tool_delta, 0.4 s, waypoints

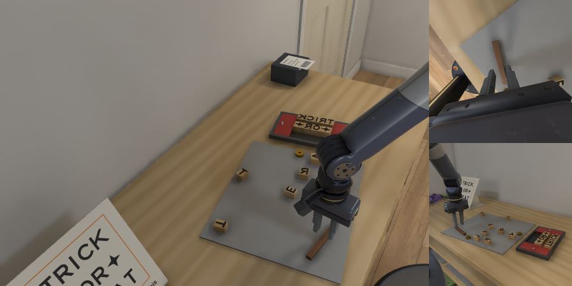R 200 699 520, 0 100 0, -78 0 63, 25. Camera 1553, -5 63 77, 100 7 0

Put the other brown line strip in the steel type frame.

R498500533500500508500
